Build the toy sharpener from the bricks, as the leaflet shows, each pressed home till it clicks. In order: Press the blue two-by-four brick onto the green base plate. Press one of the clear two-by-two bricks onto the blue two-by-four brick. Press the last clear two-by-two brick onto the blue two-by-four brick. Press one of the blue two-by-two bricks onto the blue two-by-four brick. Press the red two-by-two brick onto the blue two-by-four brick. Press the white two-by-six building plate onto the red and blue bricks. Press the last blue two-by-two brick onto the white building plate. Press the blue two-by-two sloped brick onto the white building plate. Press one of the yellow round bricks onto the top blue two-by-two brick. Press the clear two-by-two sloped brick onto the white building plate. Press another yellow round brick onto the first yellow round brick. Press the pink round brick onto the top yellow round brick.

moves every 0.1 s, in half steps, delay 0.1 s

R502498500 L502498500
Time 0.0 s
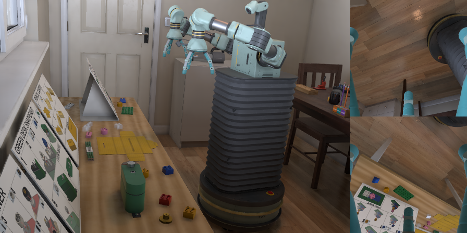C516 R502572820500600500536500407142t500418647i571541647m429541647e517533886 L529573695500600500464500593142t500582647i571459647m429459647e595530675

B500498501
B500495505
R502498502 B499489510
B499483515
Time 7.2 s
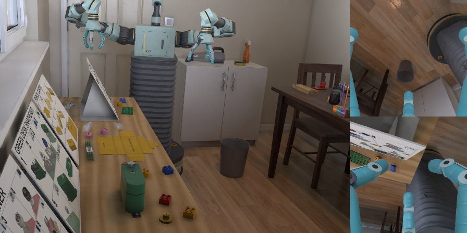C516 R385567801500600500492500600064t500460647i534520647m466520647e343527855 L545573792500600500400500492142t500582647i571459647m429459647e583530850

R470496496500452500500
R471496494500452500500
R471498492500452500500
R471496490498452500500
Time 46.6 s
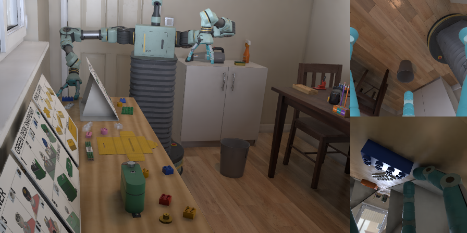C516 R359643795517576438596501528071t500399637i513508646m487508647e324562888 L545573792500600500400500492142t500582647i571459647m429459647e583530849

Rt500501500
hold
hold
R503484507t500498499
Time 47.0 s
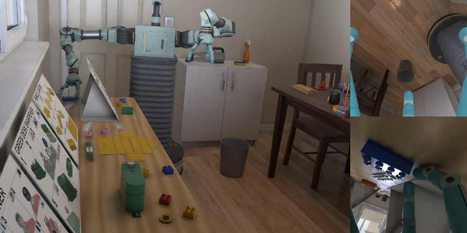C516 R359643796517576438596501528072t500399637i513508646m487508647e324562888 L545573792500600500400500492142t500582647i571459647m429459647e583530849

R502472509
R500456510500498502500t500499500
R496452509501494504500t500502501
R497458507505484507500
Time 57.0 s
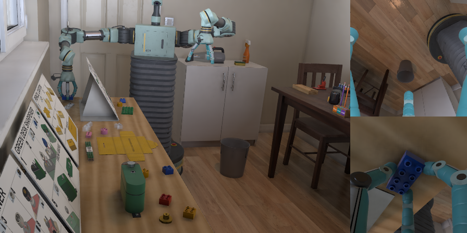C516 R349642795500600500470499596043t500472651i527514647m472514647e334561860 L545573792500600500400500492142t500582647i571459647m429459647e583530850

R502488502
R502488500
R502488500
hold
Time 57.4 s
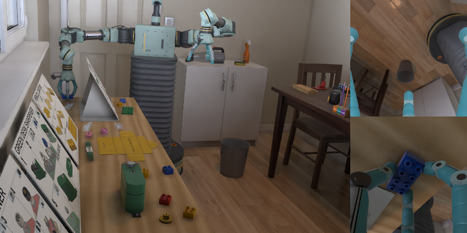C516 R349640795500600500470499596043t500472651i527514647m472514647e334560860 L545573792500600500400500492142t500582647i571459647m429459647e583530850

R502492502
R502492502
R502492502
hold
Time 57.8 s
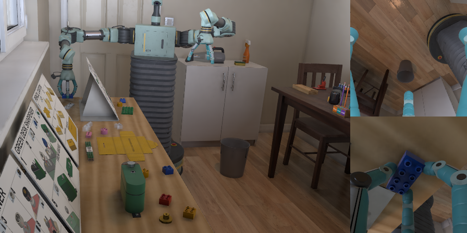C516 R350639795500600500470499596043t500472651i527514647m472514647e334560860 L545573792500600500400500492142t500582647i571459647m429459647e583530850

hold
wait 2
R502502502
R502508502
R502512502
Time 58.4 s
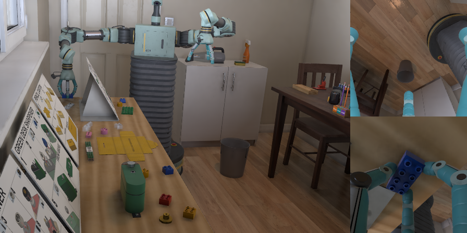C516 R350640795500600500470499596043t500472651i527514647m472514647e334560860 L545573792500600500400500492142t500582647i571459647m429459647e583530850

R502514502
R502510502
R502506502
R502502500
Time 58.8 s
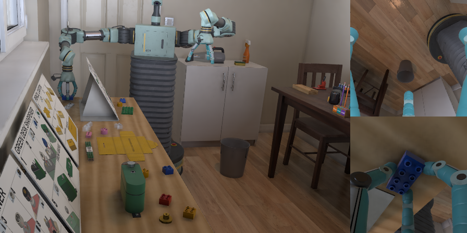C516 R350642795500600501471499596043t500472651i527514647m472514647e334561860 L545573792500600500400500492142t500582647i571459647m429459647e583530850

hold
hold
hold
Rt500492499i493497499m507498499
Rt500494498i492498499m509499499
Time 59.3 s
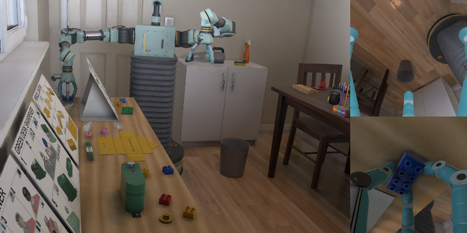C516 R350643795500600500471499596043t500472651i527514647m473514647e334561860 L545573792500600500400500492142t500582647i571459647m429459647e583530850

Rt500495498i492499499m509501499
Rt500494500i496499500m505499500
Rt500497501i500499500m500499500
Rt500502500i502500500m498499500
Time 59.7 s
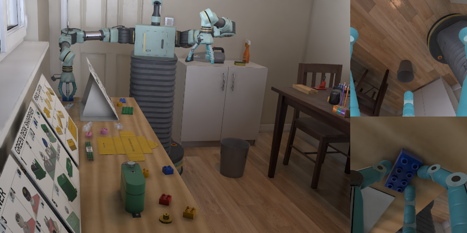C516 R350643795500600500470499596038t500463649i519512646m482513646e334561860 L545573792500600500400500492142t500582647i571459647m429459647e583530850

Rt500507498m497500500
Rt500507498i502500500
Rt500506497
Rt500508497i502499501m498499501
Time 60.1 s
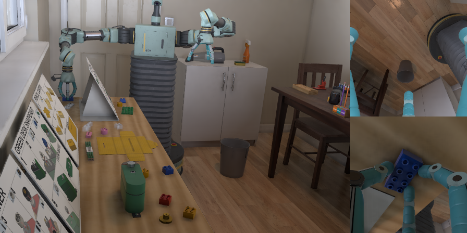C516 R350643795500600500470499596038t500468648i520513646m479513646e334561860 L545573792500600500400500492142t500582647i571459647m429459647e583530850

Rt500510497i503499501m498497501
Rt500510497i503497501m497496501
Rt500511497i503496500m497494500
Ri503494499m497493499
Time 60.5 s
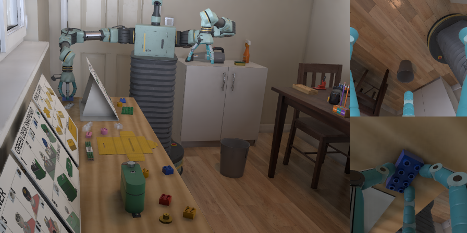C516 R350643795500600500470500596038t500470647i521514647m479514647e334561860 L545573792500600500400500492142t500582647i571459647m429459647e583530850

Rt500493498i507500499m493499499
Rt500495498m494499499
Rt500495497i507501499m494501499
Rt500491499i507505500m494506500
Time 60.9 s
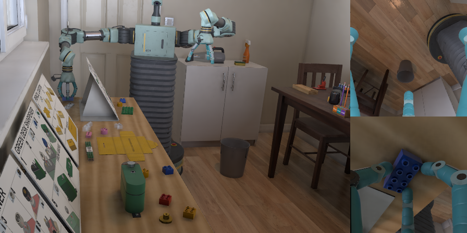C516 R350643795500600501470499596046t500466645i527514646m474513646e334561860 L545573792500600500400500492142t500582647i571459647m429459647e583530850

Rt500495502i503505501m496505501
Rt500499502i501503501
hold
hold
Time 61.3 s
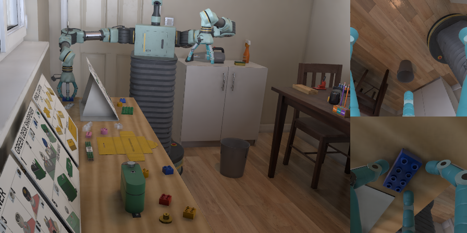C516 R350643795500600500470499596058t500461646i531518647m469518647e334561860 L545573792500600500400500492142t500582647i571459647m429459647e583530850

hold
Rt500501500m500500499
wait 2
R502498502
R502500502
R504504501
R504504499500502498500
R504504499
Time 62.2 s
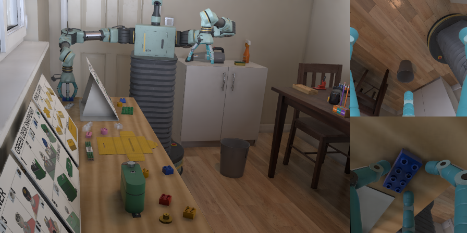C516 R350643795500600500470499596056t500462646i531518647m469518646e334561860 L545573792500600500400500492142t500582647i571459647m429459647e583530850

R505504497
R504502499498502500500
R504502499
hold
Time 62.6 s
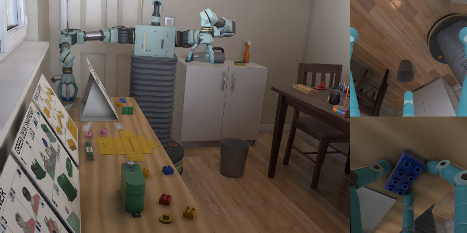C516 R350645794501600501471500596056t500462646i531518647m469518646e335562859 L545573792500600500400500492142t500582647i571459647m429459647e583530850

hold
hold
Rt500509501i494496500m505497501
hold
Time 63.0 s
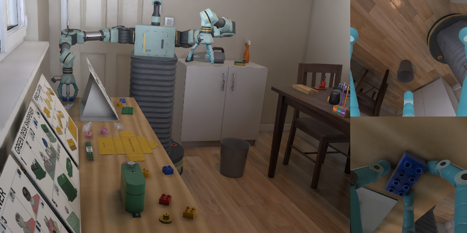C516 R350645794501600500472500596056t500463646i530518647m469518646e335562859 L545573792500600500400500492142t500582647i571459647m429459647e583530850

R502496502t500509500i493496500m506497500
Rm505497500
Rt500507498i495496499m507496499
Rt500509498i494495498m507494499
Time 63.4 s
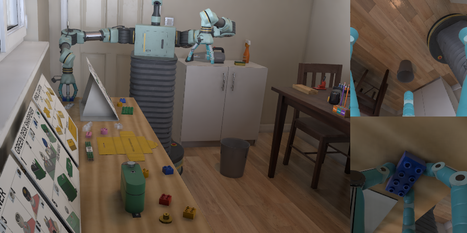C516 R351645794501600500472500596042t500471647i525515647m475515647e335562859 L545573792500600500400500492142t500582647i571459647m429459647e583530850

Rt500512497i493493497m508493498
Rt500513496i494492497m507492497
Rt500514495i495492497m505491497
Rt500515494i496491497m504490497
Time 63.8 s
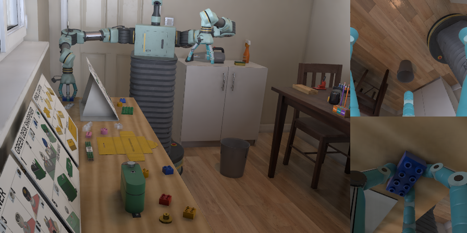C516 R351645794501600500472500596038t500472647i522514647m477515647e335562859 L545573792500600500400500492142t500582647i571459647m429459647e583530850

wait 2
R502496502
R502494502
R502490502
R502488500
R502484500
R500484500
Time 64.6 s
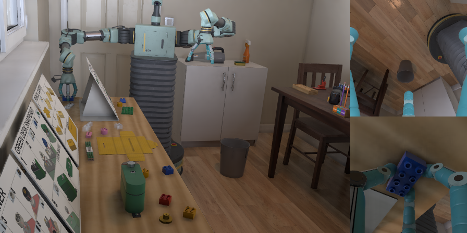C516 R351644794501600500472500596038t500473647i522514647m477515647e335562859 L545573792500600500400500492142t500582647i571459647m429459647e583530850

R500482502
R500480502
R500482502
R500484502
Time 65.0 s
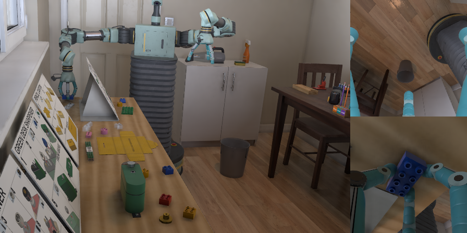C516 R350642794501600500472500596038t500473647i522514647m477515647e334561859 L545573792500600500400500492142t500582647i571459647m429459647e583530850

R502488502
R502488502
hold
hold
